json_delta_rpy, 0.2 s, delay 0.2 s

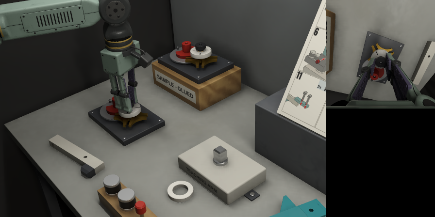R 714 69 79, -1 1 -100, -100 0 1, 26. Base. Camera 12 -597 664, 66 52 -54, 57 -82 -10

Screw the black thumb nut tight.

{"arm": {"rotation": {"roll": 0.0, "pitch": 0.1, "yaw": -0.4}, "grip": 0.34}}
